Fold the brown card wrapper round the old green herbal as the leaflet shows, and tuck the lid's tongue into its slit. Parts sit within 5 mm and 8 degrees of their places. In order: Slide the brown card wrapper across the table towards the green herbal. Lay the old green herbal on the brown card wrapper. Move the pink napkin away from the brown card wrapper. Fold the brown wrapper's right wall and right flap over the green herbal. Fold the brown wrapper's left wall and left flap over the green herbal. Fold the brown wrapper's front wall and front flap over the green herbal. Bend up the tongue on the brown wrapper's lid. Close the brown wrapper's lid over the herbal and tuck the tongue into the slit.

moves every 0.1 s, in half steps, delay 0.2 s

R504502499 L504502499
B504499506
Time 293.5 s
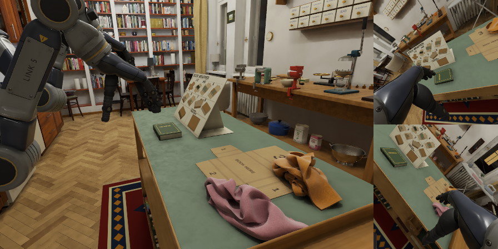C519 R468535367500600500578500563096t515488623i521606624m504606625r487607622l472604602e416550337 L438516445500600500422500437096t515512623i521394624m504394625r487393622l472396602e393532406

B514498521
B526496538
B534495550
B535495553
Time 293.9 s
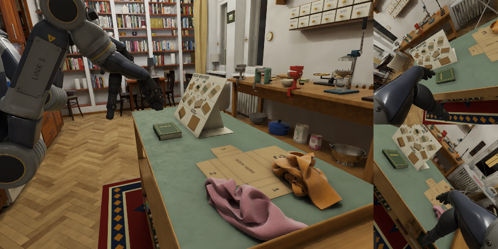C519 R470535372501600501575499566096t515488623i521606624m504606625r487607622l472604602e419550339 L437515449501600500425501434096t515512623i521394624m504394625r487393622l472396602e394532408

B531495545
R495502504 L495502504 B522495530
B511497514
B509497514
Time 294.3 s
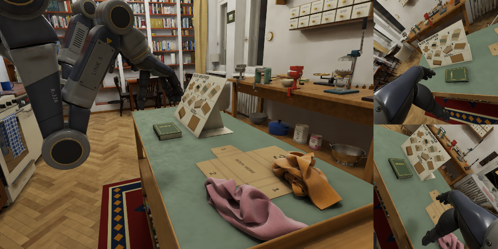C519 R481535396500600500565500576096t515488623i521606624m504606625r487607622l472604602e434550356 L437516467500600500436500423096t515512623i521394624m504394625r487393622l472396602e399532421

B517494529
B527490546
B533488553
B532488550
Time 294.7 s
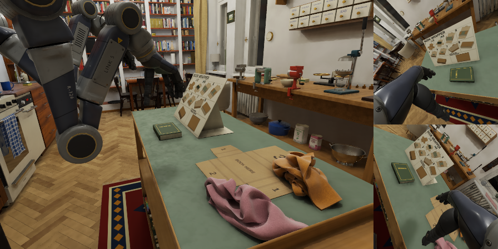C519 R483534406501600501559499581096t515488623i521606624m504606625r487607622l472604602e440550363 L433515473501600501441501419096t515512623i521394624m504394625r487393622l472396602e401532426

B526491540
B516494524
hold
hold
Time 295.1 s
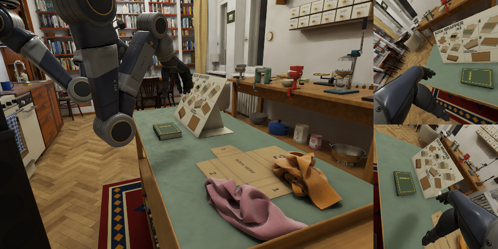C519 R490536432500600499547501588096t515488623i521606624m504606625r487607622l472604602e452550380 L431517492500600499453499412096t515512623i521394624m504394625r487393622l472396602e405532436

hold
hold
hold
hold
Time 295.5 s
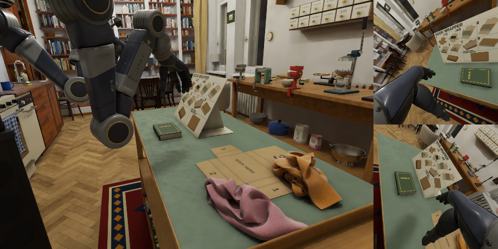C519 R489535428500600501547499588096t515488623i521606624m504606625r487607622l472604602e452550380 L430515488501600500453501412096t515512623i521394624m504394625r487393622l472396602e405532436

hold
hold
hold
hold
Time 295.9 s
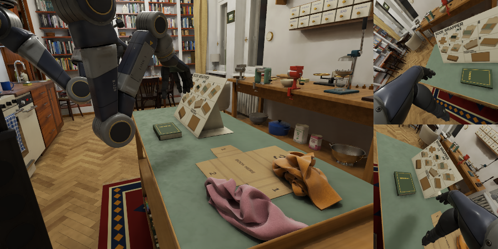C519 R490535429500600500547500588096t515488623i521606624m504606625r487607622l472604602e453550381 L431516489500600500453500412096t515512623i521394624m504394625r487393622l472396602e405532436

R505508503 L505508503
R506518500e500514500 L506516500e500514503
R504530499e503528503 L504528499e501526502
R503540500e500538500 L503540500e501538502
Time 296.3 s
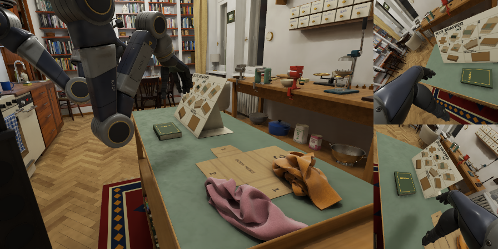C519 R490536429500600500547500588096t515488623i521606624m504606625r487607622l472604602e452550380 L431516489501600500453500412096t515512623i521394624m504394625r487393622l472396602e405532436

R503550503e494540490 L503550503e494544500
R503554500e491542487 L503554503e493548498
R503550500e492542491 L504550502e494546500
R503542500e500540500 L506542500e500540503
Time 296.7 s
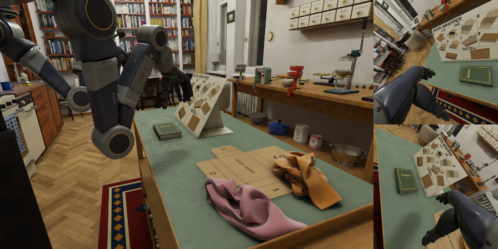C519 R490545429500600500547500588096t515488623i521606624m504606625r487607622l472604602e452558379 L431526489500600500453500412096t515512623i521394624m504394625r487393622l472396602e404540436

R503542500e503540503 L504540502e503538503
R504546502e499542498 L503544500e500542500
R504546502e499540498 L503544500e498542501
R503542500e500540500 L503542500e500540503
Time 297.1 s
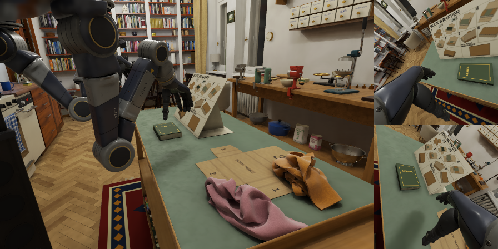C519 R490554429500600500547500588096t515488623i521606624m504606625r487607622l472604602e451567378 L431535489500600500453500412096t515512623i521394624m504394625r487393622l472396602e404550436

R503540500e503540503 L504540502e501538502
R503542500e501540502 L504542502e501538502
R503544500e500540500 L504542502e501540502
R503542500e501540502 L503542500e501540502
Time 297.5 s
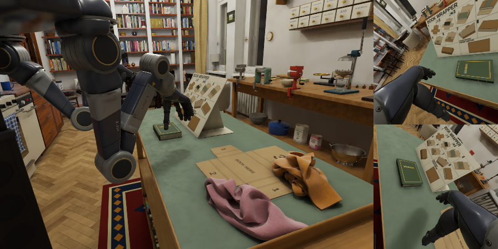C519 R490563429500600500547500588096t515488623i521606624m504606625r487607622l472604602e451576378 L431544489501600500453500412096t515512623i521394624m504394625r487393622l472396602e404559436

R503538500e504540507 L503538500e503536503
R504530502e513538518 L503530500e509530508
R504518502e510524515 Le508516506
R503508500 L503506503
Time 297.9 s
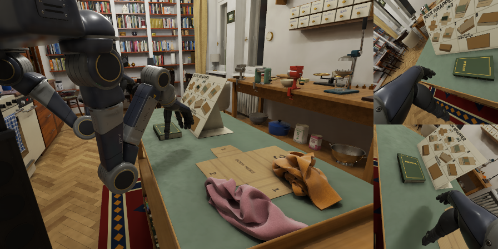C519 R490571429500600500547500588096t515488623i521606624m504606625r487607622l472604602e451585379 L431552489501600500453500412096t515512623i521394624m504394625r487393622l472396602e404568436

hold
hold
hold
hold
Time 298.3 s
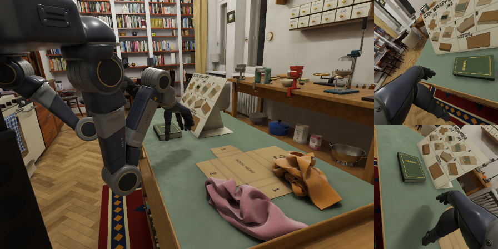C519 R490572429500600500547500588096t515488623i521606624m504606625r487607622l472604602e452588381 L431553489501600500453500412096t515512623i521394624m504394625r487393622l472396602e405570436

Rm500498500
Ri498500500m500481499r500489501l500498501 L503504500
Ri496500500m500456485r500458494l502476507
Ri495500500m502444462r502436467l506446496
Ri496500500m502457456r503447447l507438468
Rm502481467r502475453l504461454
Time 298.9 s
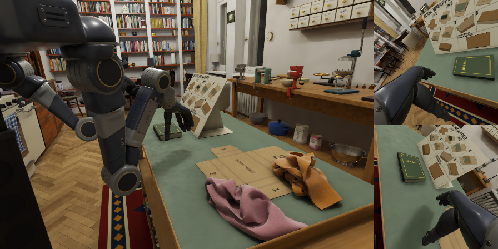C519 R490572429500600500547500588096t515488623i520606624m504595625r487601622l472603603e452588380 L431553489500600500453500412096t515512623i521394624m504394625r487393622l472396602e405570436

Rl502487464
Rm500499494
Rm500500496r500501497
Rr500500498l501500498 Lm500502500
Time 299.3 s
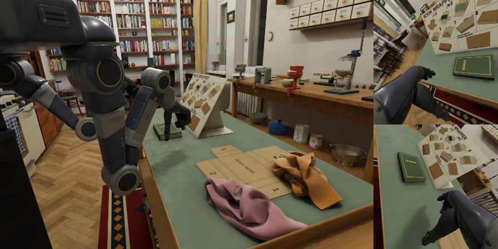C519 R490572429500600500547500588072t515488623i515605624m506544579r490540569l478539566e452588380 L431553489500600500453500412096t515512623i521394624m504394625r487393622l472396602e405570436

Li498500500m500519499r500511501l500502501
Rl500500498 Li496500500m500544485r500542494l502524507
Rl500500498 Li495500500m501556462r502564467l506554496
Lm502543456r503553448l507562468
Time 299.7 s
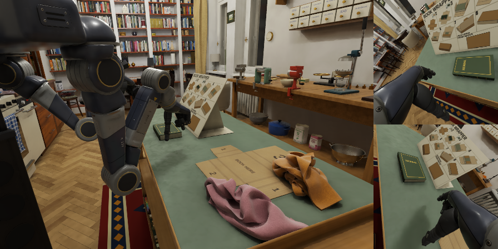C519 R490572429500600500547500588072t515488623i515605624m506544575r490540566l479539562e452588380 L431553489500600500453500412096t515512623i521394624m504398625r487395622l472396602e405570436

Li498500500m502519467r502525453l504539454
Lm501504486r501504475l501512464
Lm501501494l501500483
Rt500502501i500498501 Lt500499500i499501500m500500496r500500497l501500495
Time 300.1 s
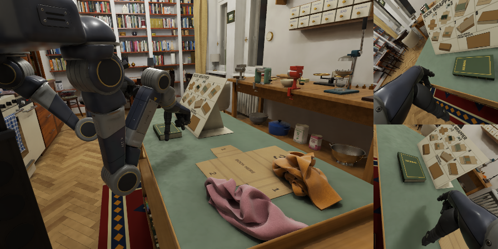C519 R490572429500600500547500588072t515488623i515605624m506544575r490540566l479539560e452588380 L431553489500600500453500412071t515512623i516396624m506456582r490460575l478462578e405570436

R526504496498504501500 L525508483502508499500t500496501i500504501l501500496
R565504489496510501500t500501500i500496501 L558516457502518496500t500485504i500515504m500501497r500500497
R585504485494514502500t500506501i500496501m500500499l500500499 L579522445503524495500t500495501i500504501m500500499r500500499l500500499
R586504484494516502500t500517504i500486503m500500497r500501498l501500498e554490522 L581522443503526495500t500501500i500499500
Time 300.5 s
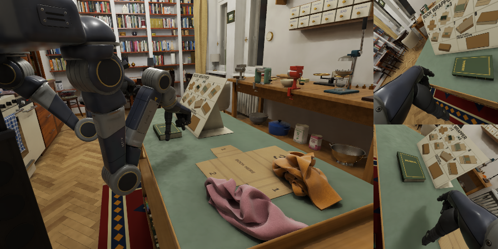C519 R491572429500600500548500588070t515489623i515604624m506544575r490540566l479539560e453588381 L433553488501600500451501413069t515511623i515397624m506456575r490460567l479461561e405570435

R586504484493516501500t500505502i499500500m500499500r500501500l500500499e561490506 L576522445503526495500t500502500i500499500
R588506482491516502500t500511502i500493501m500500499r500501499l500501499e557488511 L578522443503526495500t500489502i500510501m500500498r500499499l500500498
R589506484493516501500t500496499i500507498m500500501r500500501l500500501 L582520442503526495500t500498500i500501500m500501500r500499500l501500500
R589504484493516501500t500508501i500493501m500500499r500500499l501500500 L584522441502526493500t500489502i500509502m500500499r500499499l500500499
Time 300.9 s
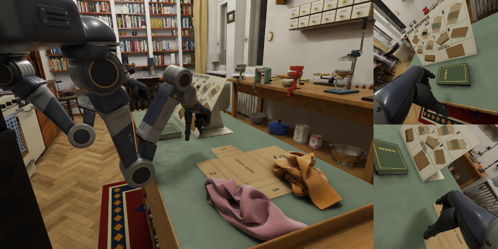C519 R508573426498600496557504582054t515498626i516591628m506544573r490540565l479539559e464586387 L448557477505600502437504422062t515506625i515403626m506456574r490460566l479461560e402573428

R591504482493516501500t500493498i500507498m500500501r500500501l501500501 L584522441502526493500t500506498i500494498m500500501r500500501l500500501
R592506484493516501500t500497498i500502498 L581522441503526495500t500502500i500499500
R592506484493516501500i500504498r500500501 L581522441503528495500t500491500i500509500m500500499r500500499l500500499
R591506482493516501500t500501499i500499499 L584522441503528492500t500500499i500494498m500500501r500500501l501500500e503496482
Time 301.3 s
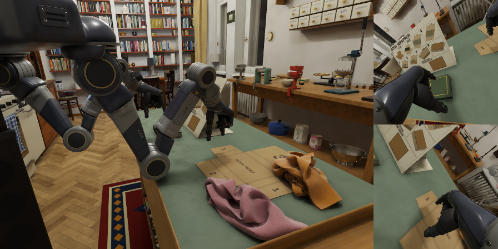C519 R529573421495599490567511573049t515503626i515591627m506543573r490541565l479539559e476582391 L468562463510599503422510438050t515498626i515409628m506457573r490459565l479461559e401574424

R590506485493516501500t500504500i500496500 L584522441503526492500t500497499i500500498
R590504485494516500500t500506501i500494501 L582522442502526493500t500499500i500499500m499500500r500500501
R590504485494516500500t500518501i500483501m500500498r500500497l500500498 L582522442502526493500t500503499i500497499m500500501
R592504484493516501500t500503499i500497497m500500501r500499500l500499500 L584522441503528492500t500500499i500501499m501500500
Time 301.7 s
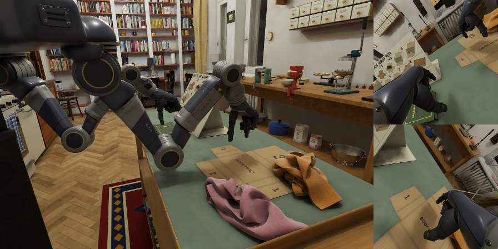C519 R549573417492599485575516564054t515499624i515593625m506544574r490541566l479539560e487575394 L486566449515599503411515456050t515497625i515408626m506457574r490460566l479461559e403572421

R592504484493516501500t500500496i500500494m500500501l500499500 L585520440503528492500t500499497i500504493m501500500
R592504484493516501500t500499494i500503495m500500501r500500501l500500501 L585522440502526493500t500498499i500504497
R592506484493516501500t500512499i500490500m500500498r500501498l500501499 L585522442502526493500t500497496i500505492
R590510485494518500500t500498499i500501498m501500500r500501500l500501500 L583524444503528492500t500496493i500503494
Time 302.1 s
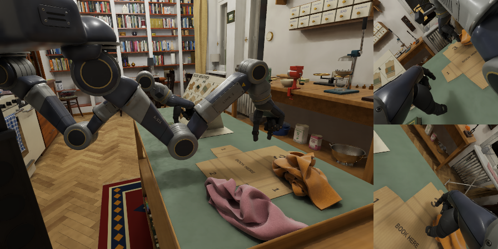C519 R568573413488598482582520553041t516508624i515585623m506544574r490540566l479538559e498567395 L504570436520598502405520476048t515497624i515411625m507457574r490460566l479461559e407569420

R584516491494516500500t500499495i500499493r500500501 L580528449505526493500i500504493
R573524495496510498500t500502495i500500499m500500501r500500501 L572534461503520495500t500496493
R558536503497504497500t500517495i501486499m500500497r500500498l501500498 L562542480500512494500t500494499i500505499
R545550509t500500495i500501497m499500500r500499500l501500500 L551554501t500499497i500500499
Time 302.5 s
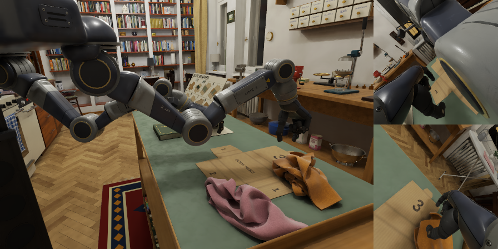C519 R587575410484596478588524541038t516510621i515582619m507544574r490541565l478539559e509555395 L522575423524597500403524496040t516492618i515417616m507456574r490460566l479461559e415561420

R532548512t500505499i501493496m500500499r500500499l500500499 L536548511500502497500t500500498
R516528510t501512498i502487494m500500498r500501498l500500498 L519526510
Rt499495499i499505500m500500501r500500501l500500501
Rt500501498i500500499m500500499r499500500l501500500
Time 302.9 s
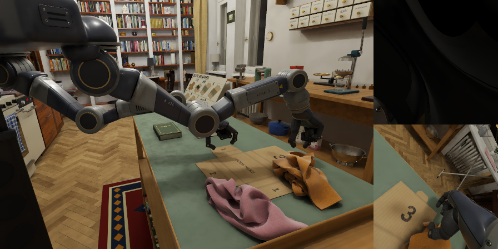C519 R597583410484596477589524539029t516516615i516577616m506544573r490540565l479539559e512550395 L533585421526597499403526502036t516489614i515418614m507456574r490460566l479461559e420555421

Rt500491493i499511494m500500503r500500502l500500502
Rt498493499i499507499r500500501l500500501
Rt498492500i499508501
Rt499494502
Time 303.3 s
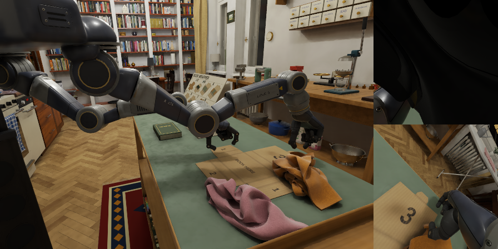C519 R597584411485596478589523539025t515519613i516575613m506544573r490540565l479539559e512550395 L533585421526596499404526502037t516489613i515417614m507456574r490460566l479461559e420554422

Rt501498501
R504506502t501499500 L507506502
R507508502
L507506502
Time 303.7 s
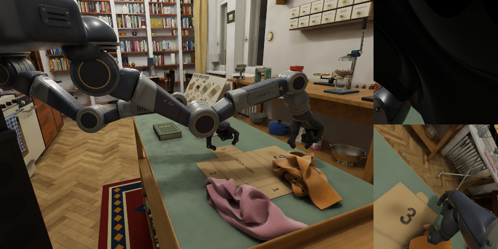C519 R597584411485596478589523540037t514511613i515583614m506544575r490540566l478539559e512550395 L534586422526596499404526502038t516489613i515417614m507456574r490460566l479461559e420554422

hold
hold
hold
R498526504504506502500 L501518504487498498500
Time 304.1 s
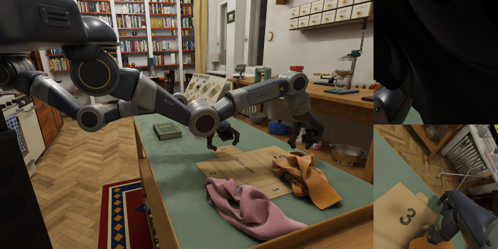C519 R598584411485596478589523540037t515511613i515583614m506544575r490540566l478539559e512550395 L534586422526597499404526502038t516489613i515417614m507456574r490460566l479461559e420554422

R497546508507510502500 L499532508476494494500
R498546507507508502500 L499534511478494493500
R500536506504506502500 L499528508483496493500
R501526502503504500500 L501526504492498497500
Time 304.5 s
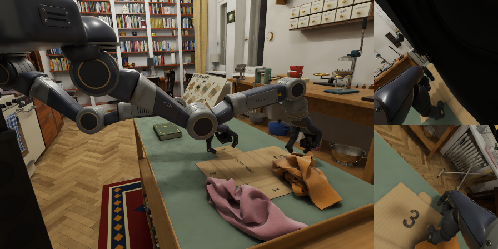C519 R597590412483597481590523536037t515511613i515583614m506544575r490540566l478539559e511552395 L534590422529595489404529496038t516489613i515417614m507456574r490460566l479461559e419556423

R501522502 L503522503
hold
Lt499500500
hold
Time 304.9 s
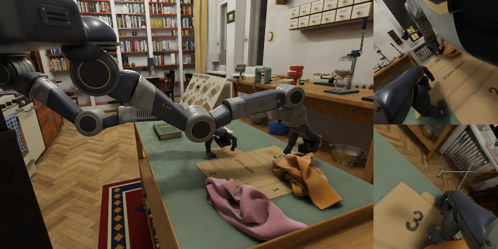C519 R596594413483597484591522535037t515511613i515582614m506544575r490540566l478539559e510554394 L533593423532593485405531493037t516489613i515417614m507456574r490460566l479461559e417559423

R503510500i500501500
hold
Ri500502501
R501510502 L506508500
R494508505 L507508499t498501501
R485508507i500502501 L510508499t498501501
R484510512 L501508502
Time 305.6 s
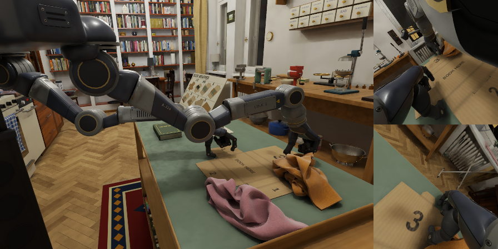C519 R596594413483597484591521535037t515511613i515582614m506544575r490540566l478539559e510554394 L533594423532594485405531493037t516489613i515417614m507456574r490460566l479461559e417558423

R482510516500498503500 L490508506500498500500
R477510522498494504500 L479508513500496500500e473532487
R471510528498494504500 L472508516500494500500t499503500e470536486
R465510530500494503500 L466508516500494500500
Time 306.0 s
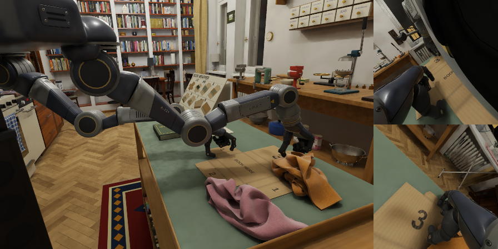C519 R592594415483597484591521535038t515511613i515584614m506544575r490540566l478539559e507557395 L532593424532594485405531492036t515488613i515417614m507456574r490460566l479461559e416559423

R462510533500492503500 L465508517500494503500
R461510534 L463510519500494503500
R461510534500494503500i501500501 L463508519500494500500
R461510531500494503500 L465508520500496500500
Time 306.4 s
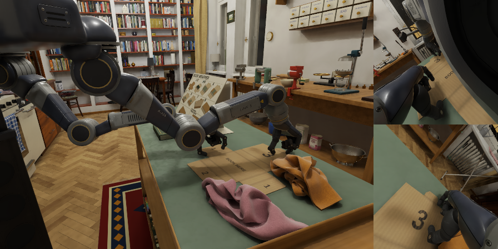C519 R586594421484597483589522539038t515511613i515584614m506544575r490540566l478539559e502562397 L525593427533594486406531488037t514489613i515417614m507456574r490460566l479461559e410566421

R462510533497494503500 L465508520501496502500t500503500
R462510533497494503500 L465508520500496503500t500504501
R464512531500494503500i501499500 L465508520498496501500
R462510530 L463508521500496500500
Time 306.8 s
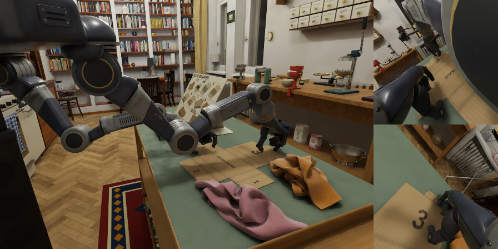C519 R576593428485597482588521543038t515511613i515583615m506544575r490540566l478539559e497566399 L516593431533594488406531484037t515489613i515417614m507456574r490460566l479461559e403573421

R462510530498496504500 L463508521501496502500
R464510531 L464510523
R464510531500496503500 L466508524498498501500
R462508530500496503500 L464508526498498501500t498503500
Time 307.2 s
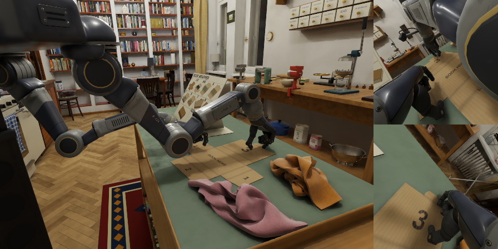C519 R568594434485597482586522545037t515511613i515582614m506544575r490540566l478539559e492569401 L507593436534594489407531481038t516489614i515417614m507456574r490460566l479461559e396577422

R464508529497496503500i500501501 L466508524501498502500
R468508527497496503500 L469510522501498502500
R471508525 L473508521500498500500
R477510520 L479508518
